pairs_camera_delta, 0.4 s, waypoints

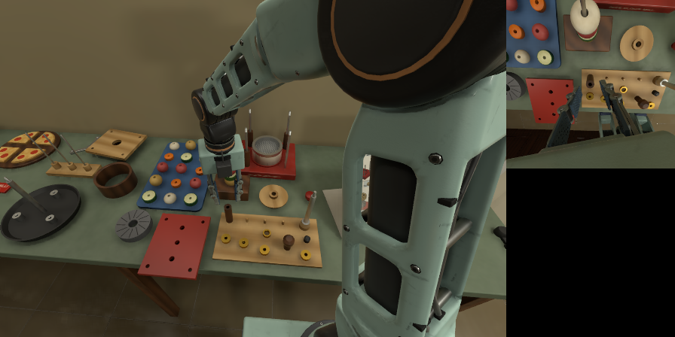R -72 73 628, 0 69 72, 98 -15 15, 44. Base. Head 4 46. Camera 637, 0 -69 -72

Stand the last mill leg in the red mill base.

position x=-2 y=+41 z=+38 rotation rx=-0.6 ry=+0.0 rz=-0.6 | base forward=+0 left=+0 turn_left=+0.0 | head pan=+0.2 tilt=+0.0
